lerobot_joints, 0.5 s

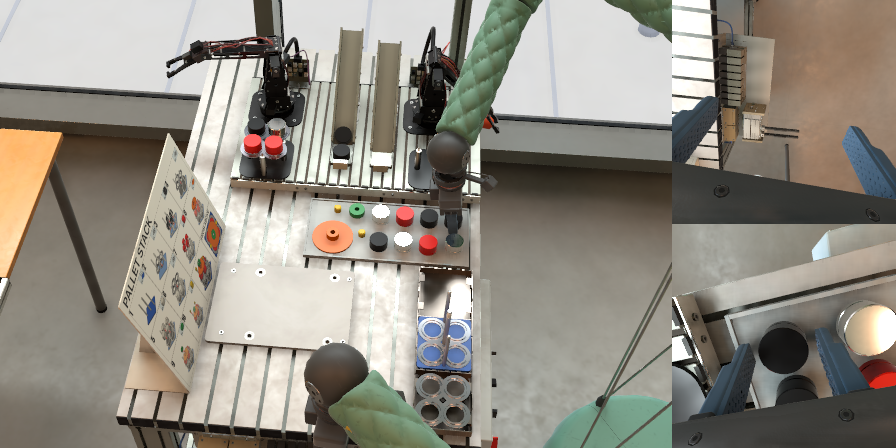R joints 89 48 -124 117 79 -62 64, 584 -231 -3, -14 -1 -99, -10 99 0, 54. L joints 65 71 -61 110 84 -97 36, 698 482 276, 0 0 -100, 0 100 0, 110. Torso joints 782. Base. Camera 566 1105 1601, 13 -61 -78, -98 -20 0
{"right_j1.pos": 88.8, "right_j2.pos": 48.4, "right_j3.pos": -124.4, "right_j4.pos": 116.8, "right_j5.pos": 79.4, "right_j6.pos": -62.4, "right_j7.pos": 63.8, "right_grip.pos": 49, "left_j1.pos": 64.8, "left_j2.pos": 71.0, "left_j3.pos": -60.9, "left_j4.pos": 109.6, "left_j5.pos": 83.9, "left_j6.pos": -97.3, "left_j7.pos": 36.1, "left_grip.pos": 100, "t1.pos": 782.0, "forward.pos": 0.0, "left.pos": 0.0, "turn_left.pos": 0.0}

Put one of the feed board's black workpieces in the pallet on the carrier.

{"right_j1.pos": 88.8, "right_j2.pos": 48.4, "right_j3.pos": -124.3, "right_j4.pos": 116.7, "right_j5.pos": 79.6, "right_j6.pos": -62.6, "right_j7.pos": 63.8, "right_grip.pos": 26, "left_j1.pos": 64.8, "left_j2.pos": 70.9, "left_j3.pos": -60.9, "left_j4.pos": 109.6, "left_j5.pos": 83.9, "left_j6.pos": -97.3, "left_j7.pos": 36.1, "left_grip.pos": 100, "t1.pos": 782.0, "forward.pos": 0.0, "left.pos": 0.0, "turn_left.pos": 0.0}
